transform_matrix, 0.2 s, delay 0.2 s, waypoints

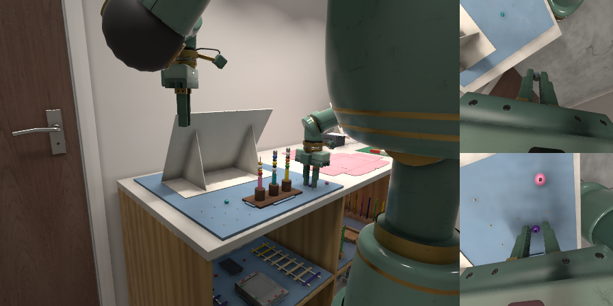R 422 -233 823, 0 0 -100, -100 -8 0, 23. L 401 247 1074, 0 0 -100, -77 63 0, 12. Base. Camera -174 499 1142, 81 -53 -23, -55 -84 0
right matrix: 0.078 -0.997 0.002 0.422 -0.997 -0.078 0.003 -0.233 -0.003 -0.002 -1.000 0.823; gripper: 0.023
left matrix: -0.632 -0.775 -0.001 0.401 -0.775 0.632 -0.001 0.247 0.001 0.000 -1.000 1.074; gripper: 0.012
base: 0.000 0.000 0.000

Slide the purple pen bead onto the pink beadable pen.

right matrix: 0.078 -0.997 0.003 0.423 -0.997 -0.078 0.002 -0.234 -0.002 -0.003 -1.000 0.823; gripper: 0.017
left matrix: -0.632 -0.775 0.006 0.400 -0.775 0.632 -0.008 0.246 0.002 -0.010 -1.000 1.075; gripper: 0.009
base: 0.000 0.000 0.001
